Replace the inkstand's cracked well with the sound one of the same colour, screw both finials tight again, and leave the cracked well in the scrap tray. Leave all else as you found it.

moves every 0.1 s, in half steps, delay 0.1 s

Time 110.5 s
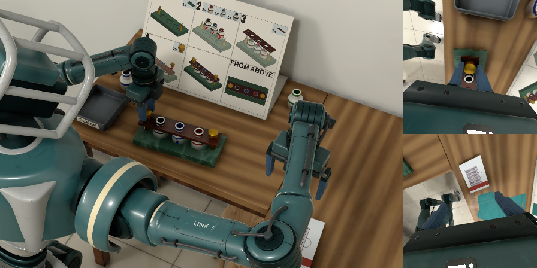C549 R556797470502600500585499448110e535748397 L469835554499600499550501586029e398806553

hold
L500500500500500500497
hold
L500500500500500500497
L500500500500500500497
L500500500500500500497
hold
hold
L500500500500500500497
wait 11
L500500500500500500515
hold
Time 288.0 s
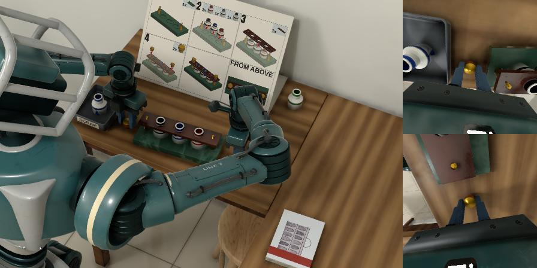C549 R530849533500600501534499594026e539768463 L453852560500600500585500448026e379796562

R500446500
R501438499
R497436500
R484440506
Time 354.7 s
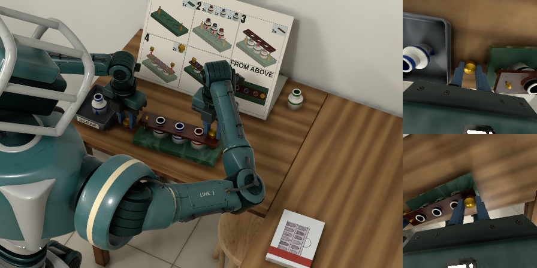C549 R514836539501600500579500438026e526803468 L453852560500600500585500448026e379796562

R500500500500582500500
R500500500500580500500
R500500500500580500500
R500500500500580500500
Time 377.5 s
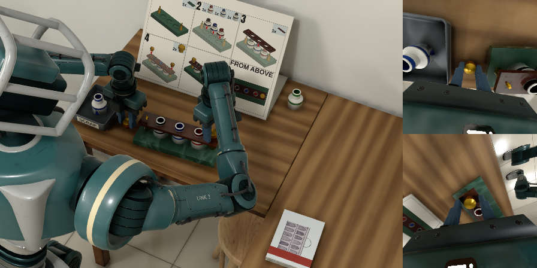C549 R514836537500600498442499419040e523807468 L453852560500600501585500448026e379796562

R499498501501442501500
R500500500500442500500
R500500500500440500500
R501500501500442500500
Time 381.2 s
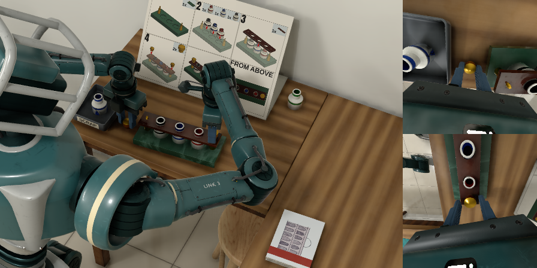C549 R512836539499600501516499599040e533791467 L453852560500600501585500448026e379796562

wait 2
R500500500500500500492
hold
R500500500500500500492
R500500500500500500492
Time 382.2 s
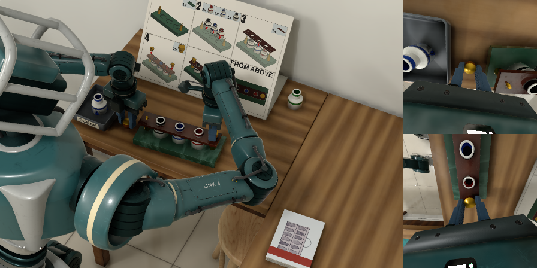C549 R512836539499600501516499599025e533791467 L453852560500600501585500448026e379796562

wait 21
R500500500500504500500
R500500500500512500500
R500500500500522500500
R500500500500522500500
R500500500500494500500
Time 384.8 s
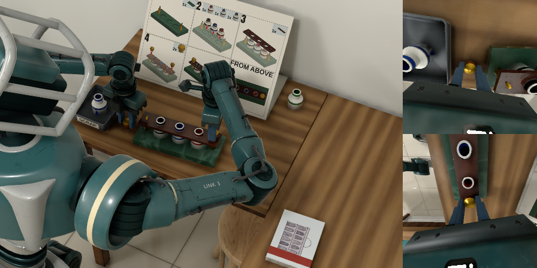C549 R512836539499600501525499597025e533792467 L453852560500600501585500448026e379796562

hold
hold
hold
hold
R500500500500498500515
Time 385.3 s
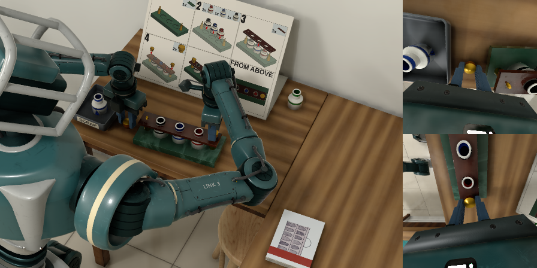C549 R512836539499600501522499598025e533792467 L453852560500600501585500448026e379796562

hold
hold
hold
hold
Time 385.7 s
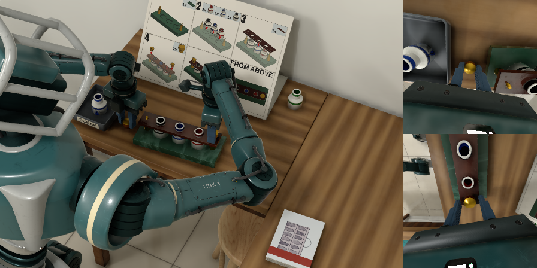C549 R512836539499600501521499598040e533792467 L453852560500600501585500448026e379796562

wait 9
R500488500 L500488500
R500476500 L500476500
R501464499 L500464500
R503458497 L499458499
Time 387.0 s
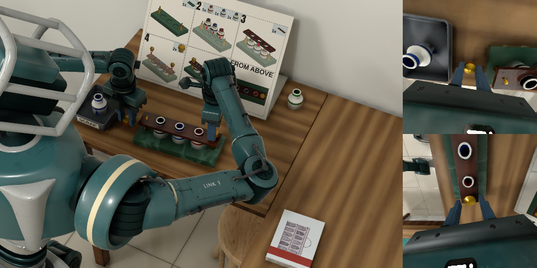C549 R512832539499600501521499598040e533790467 L453847560500600501585500448026e379795563

R510456491500502500500 L500450500
R517456483500504500505e516472485 L501444501
R528460475500510500500e523464474 L501442499
R536466468500514500510e526460466 L504444496
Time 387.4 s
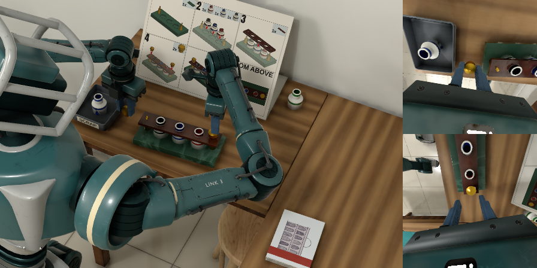C549 R516823536499600502525499597045e536784464 L453836560500600501585500448026e379790565

R539468466500516500500 L519456488
R542468463500516500506 L535470485
R541468461500516500500 L545484482
R538472461497516500507e517476461 L549494480
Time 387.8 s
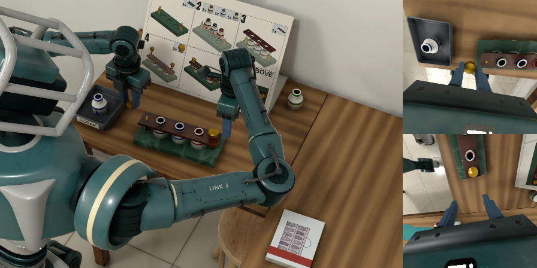C549 R525816528499600502536498593058e541779455 L460829557500600500585500448026e386787564

R538472464499518499500 L547504480
R535474467500518500506 L539508484
R532478469500516500500 L523516490
R527478473500516500506e509478474 L509520498
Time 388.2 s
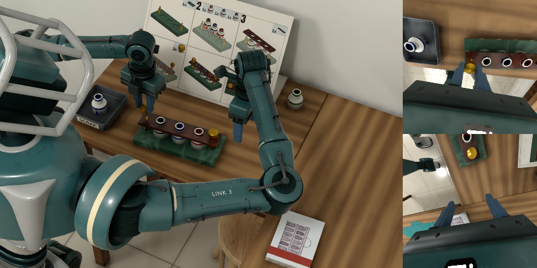C549 R532810520500600502547498588071e543776448 L468830554500600500585500448026e394788562

R522482480500516500500 L500516500e497502500
R518486484500516500500
R510494491 L501500501
hold
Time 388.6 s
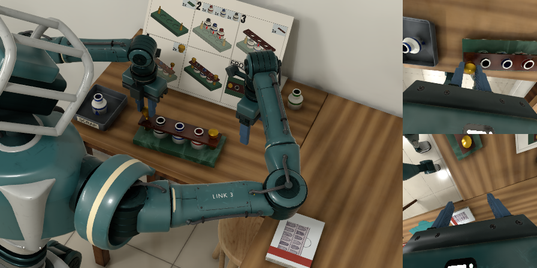C549 R536807517500600502556498583077e545772444 L468833554500600501585500448026e394788562

R500500500
hold
hold
L500500500
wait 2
L499500499
L499502499
hold
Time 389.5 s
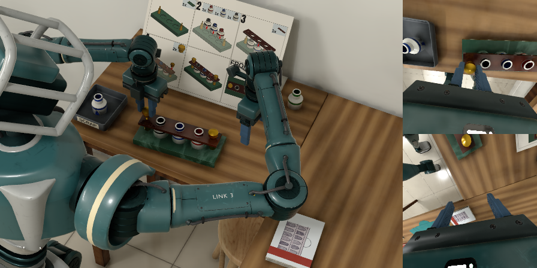C549 R536807517500600502556498583077e545772444 L468833554500600501585500448026e394788562

L500502500
L500504500
L500506500
L500506500
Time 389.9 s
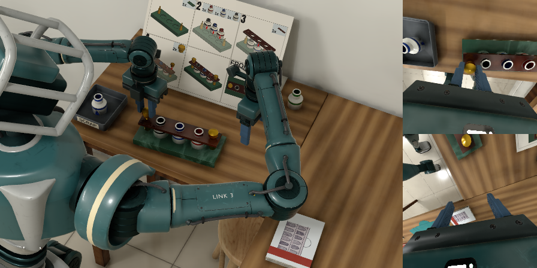C549 R536807517500600502556498583077e545772444 L468834554500600501585500448026e394789562

L500504500
L500504500
L500504500
L500506500
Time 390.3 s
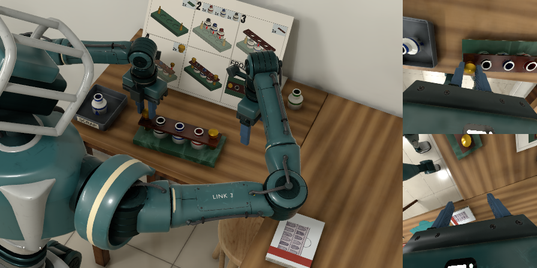C549 R536807517500600502556498583077e545772444 L468835554500600501585500448026e394789562

L500506500
L500500500
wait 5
L501500499
hold
hold
hold
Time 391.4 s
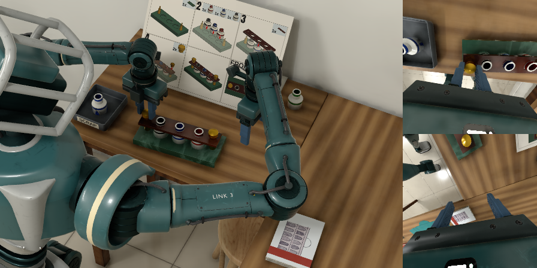C549 R536807517500600502556498583077e545772444 L468835554500600501585500448026e394789561

hold
hold
hold
hold
L500500500
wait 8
L500500500500504500500
L500500500500516500500
L500500500500528500500
L500500500500532500500
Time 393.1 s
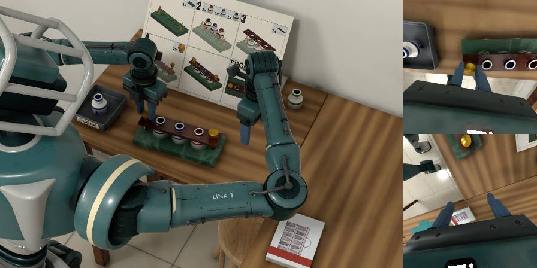C549 R536807517500600502556498583077e545772444 L468835554500600501579500439026e394789562

L500500500500532500500
L500500500500530500500
L500500500500530500500
L500500500500532500500
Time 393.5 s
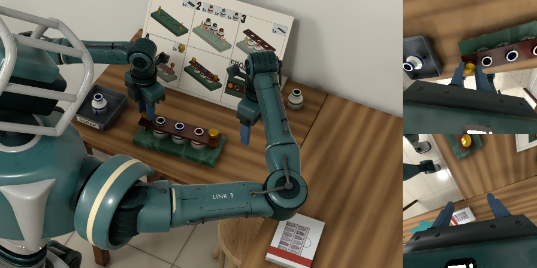C549 R536807517500600502556498583077e545772444 L468835554500600500563500422026e394788562

L501500499500532500500
L501500499500532500500
L501500499500530500500
L501500499500530500500
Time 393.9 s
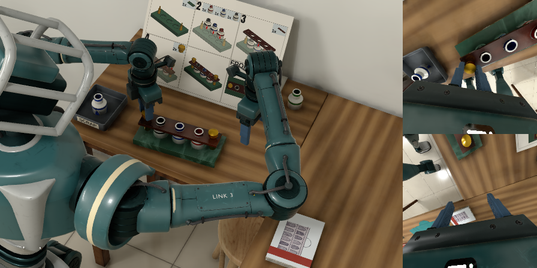C549 R536807517500600502556498583077e545772444 L468835555500600501543500410026e394787562

L500500500500532500500
L500500500500532500500
L501500499500530500500
L501500499500530500500
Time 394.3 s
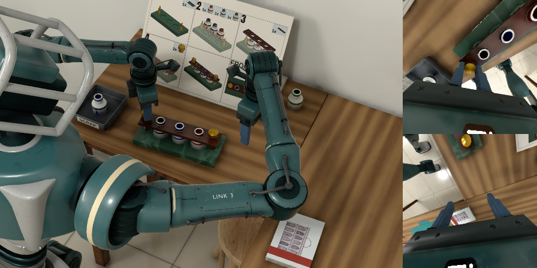C549 R536807517500600502556498583077e545772444 L468835555500600500521500402026e394787562

L501500499500532500500
L501500499500532500500
L500500500500526500500
L501500499500514500500
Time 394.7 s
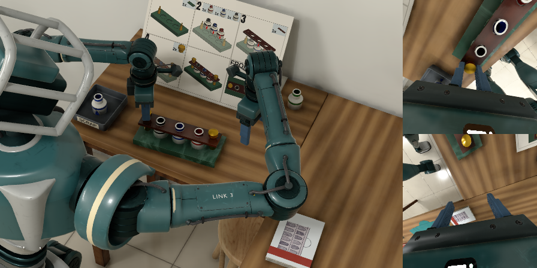C549 R536807517500600502556498583077e545772444 L468835555500600500499500400026e394786563

hold
hold
L501500499500510500500
L501500499500538500500
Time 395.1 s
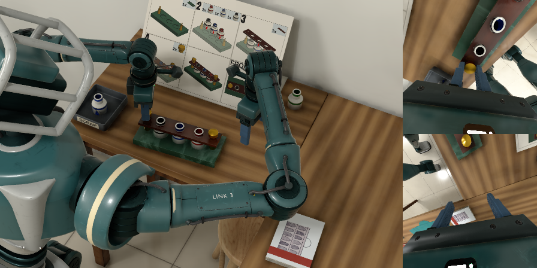C549 R536807517500600502556498583077e545772444 L468835555500600500495500400026e394786563

L500500500500562500500
L500500500500570500500
L501500499500572500500
L503500500500572500500
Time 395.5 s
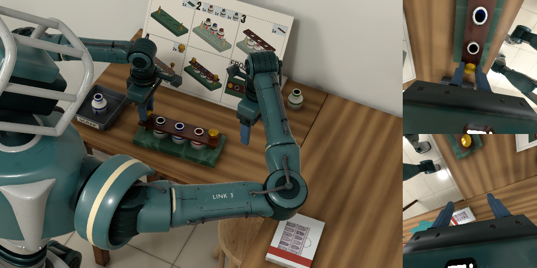C549 R536807517500600502556498583077e545772444 L468835555500600500448500414026e394785563

L501500499500572500500
L501500499500572500500
L501500499500570500500
L501500499500570500500
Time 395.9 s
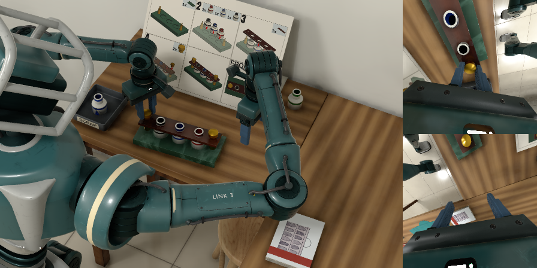C549 R536807517500600502556498583077e545772444 L468835555500600500412500452026e394783563

L501500499499572501500
L501500499499572501500
L501500499500572500500
L501500499500572500500
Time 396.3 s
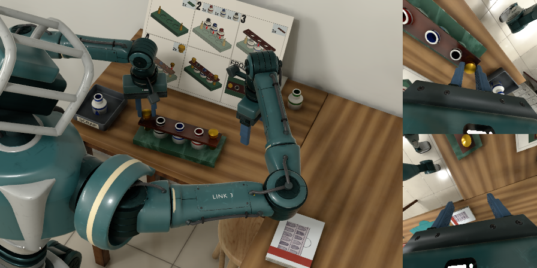C549 R536807517500600502556498583077e545772444 L468835555500600500400500504026e394782563

L501500499500572500500
L501500499500572500500
L501500499500572500500
L501500499500572500500
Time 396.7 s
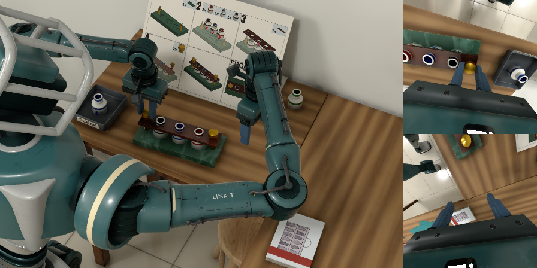C549 R536807517500600502556498583077e545772444 L469835555500600500416500554026e394781564

L501500499500572500500
L501500499500570500500
L501500499500572500500
L501500499500562500500
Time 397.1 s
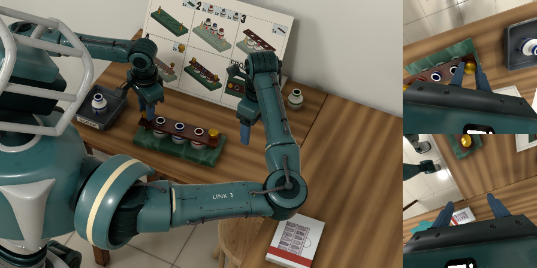C549 R536807517500600502556498583077e545772444 L469835555500600500455500589026e394780564

L501500499500534500500
hold
hold
L500500500500500500514
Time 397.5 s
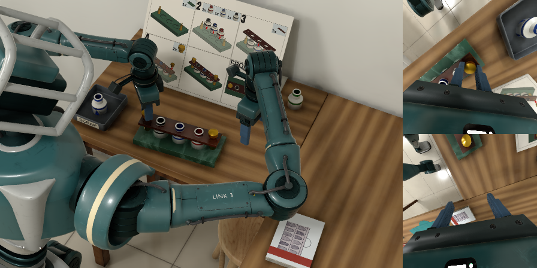C549 R536807517500600502556498583077e545772444 L469835555500600500469500595026e394780564

hold
hold
hold
hold
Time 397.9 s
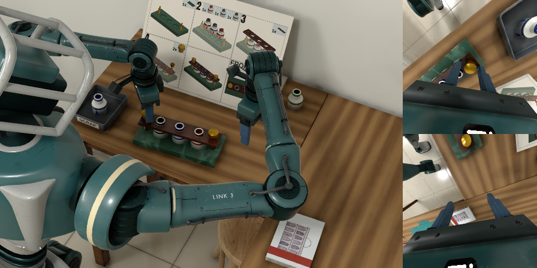C549 R536807517500600502556498583077e545772444 L469835555500600500469500595040e394780564

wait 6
L500500500500490500500
L500500500500466500500
L500500500500446500500
L500500500500440500500
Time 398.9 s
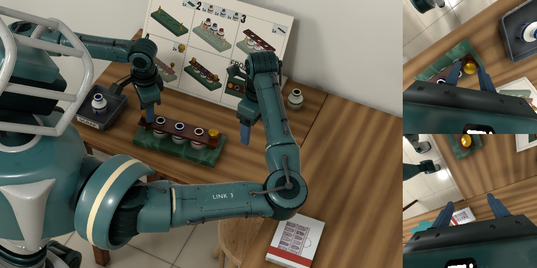C549 R536807517500600502556498583077e545772444 L469835555500600500454500589040e394781564

L500500500500438500500
L499500499500438500500
L499500499500438500500
L500500500500438500500
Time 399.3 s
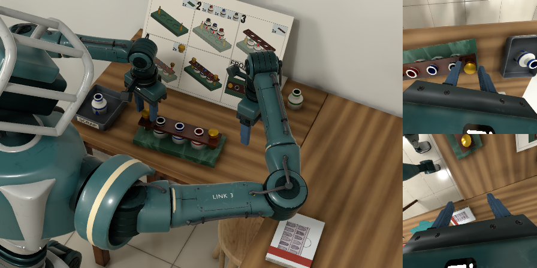C549 R536807517500600502556498583077e545772444 L469835555500600500419500559040e394783563

L500500500500438500500
L500500500500438500500
L500500500500438500500
L500500500500436500500
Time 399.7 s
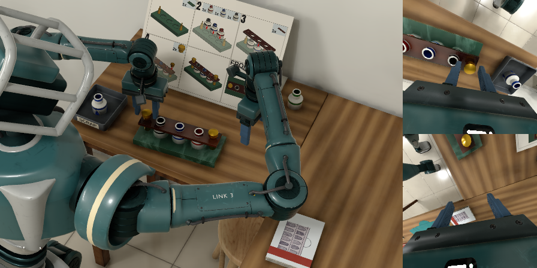C549 R536807517500600502556498583077e545772444 L469835555500600500401500516040e394785563

L500500500500438500500
L500500500500438500500
L500500500501438501500
L500502500501438501500
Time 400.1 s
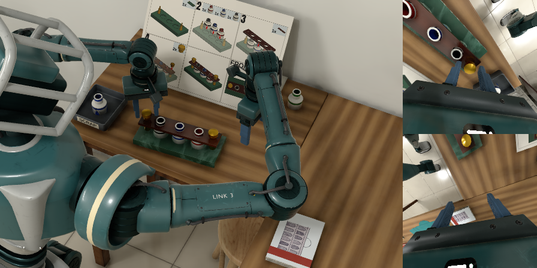C549 R536807517500600502556498583077e545772444 L468835555500600500405500470040e394786562

L500500500500438500500
L500500500500438500500
L500500500500438500500
L499500499500436500500
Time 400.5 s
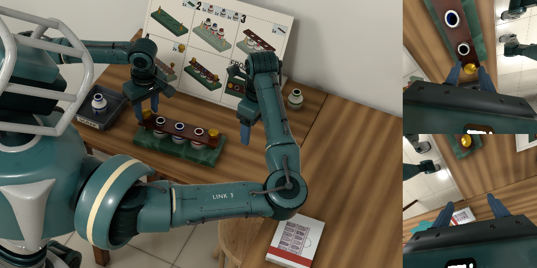C549 R536807517500600502556498583077e545772444 L468835555500600500428500431040e394789562

L500500500500438500500
L500500500500438500500
L500500500500438500500
L499500499500438500500
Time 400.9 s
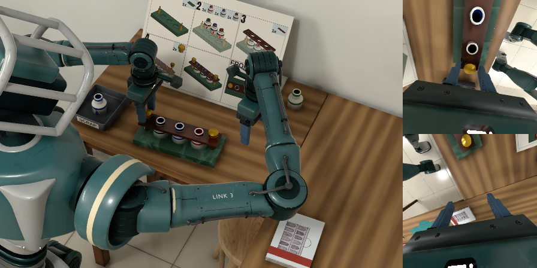C549 R536807517500600502556498583077e545772444 L468835555500600500467500406040e394791561

L500500500500438500500
L500500500500436500500
L500502500500436500500
L500500500500448500500
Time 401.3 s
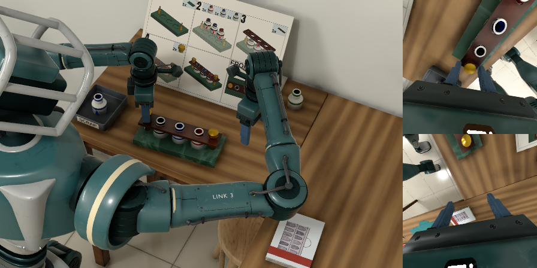C549 R536807517500600502556498583077e545772444 L468835555500600500513500401040e394794560

L500500500500472500500
L500500500
hold
hold
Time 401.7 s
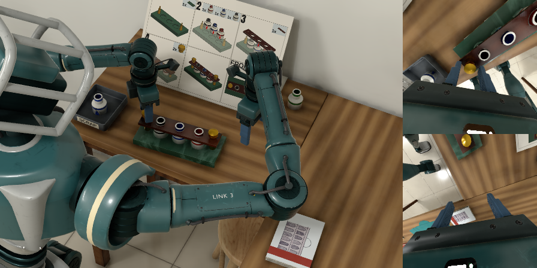C549 R536807517500600502556498583077e545772444 L468835555500600500531500405040e395794559

L501500499
hold
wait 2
L500500500500500500497
hold
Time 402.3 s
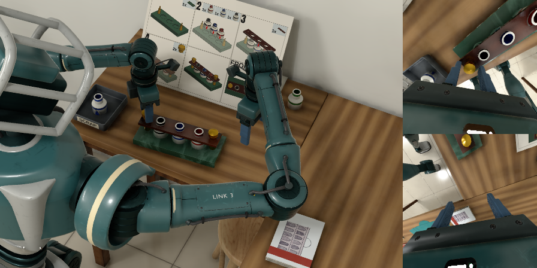C549 R536807517500600502556498583077e545772444 L468835555500600500531500405038e395794559

L500500500500500500497
L500500500500500500497
L500500500500500500497
L500500500500500500497
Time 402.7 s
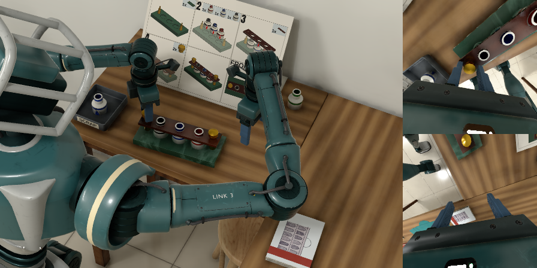C549 R536807517500600502556498583077e545772444 L468835555500600500531500405032e395794559

L500500500500500500497
L500500500500500500497
L500500500500500500497
L500500500500500500497
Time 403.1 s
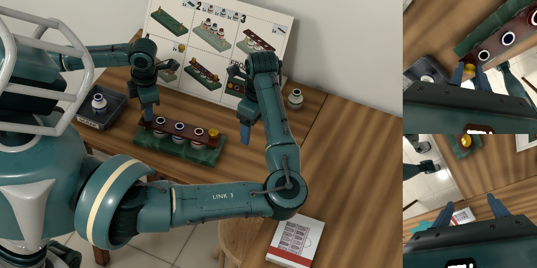C549 R536807517500600502556498583077e545772444 L468835555500600500531500405026e395794559

L500500500500500500497
hold
L500500500500500500497
L500500500500500500497
L500500500500500500497
hold
hold
L500500500500500500497
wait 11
L500500500500512500500
L500500500500542500500
L500500500500570500500
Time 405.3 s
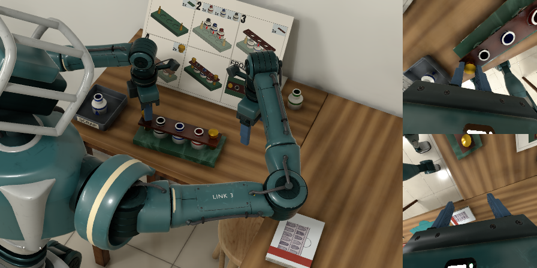C549 R536807517500600502556498583077e545772444 L468835555500600500524500403026e395794560

L500500500500580500500
L500500500500580500500
L500500500500580500500
L500500500500582500500
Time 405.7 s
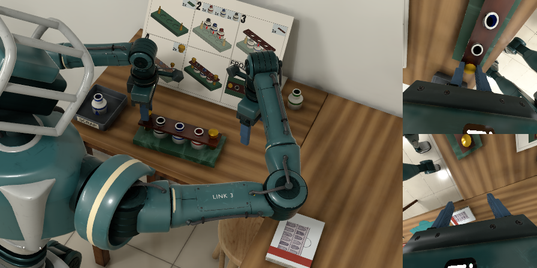C549 R536807517500600502556498583077e545772444 L468835555500600500467500406026e394791561

L500500500500580500500
L500500500500580500500
L500500500500582500500
L500500500500582500500
